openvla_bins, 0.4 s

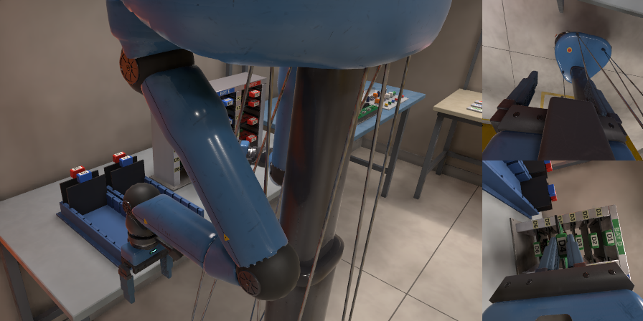R -96 -34 1438, -99 -12 11, 6 -89 -46, 20. L -212 281 894, -5 89 45, 65 -32 69, 94. Base. Camera 792, 5 -89 -45

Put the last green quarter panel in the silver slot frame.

83 108 162 128 128 128 0 128 128 128 128 128 128 255 128 128 128
